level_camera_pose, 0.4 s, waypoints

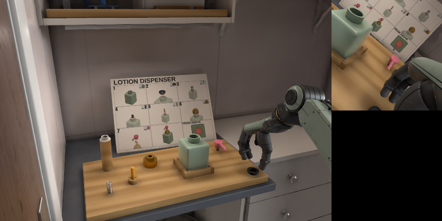R 278 422 718, 0 100 -1, -39 1 92, 49, tips 20 21 149, 31 89 150, 8 89 150, -14 48 80. Base. Camera 497, 0 34 94, 100 1 0
R570605429500600499461501592049t500500500i500500500m500500500r500500500 B500500500

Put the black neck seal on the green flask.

R569608429500600500461500592046t500503500i500500499m500499500r501500500
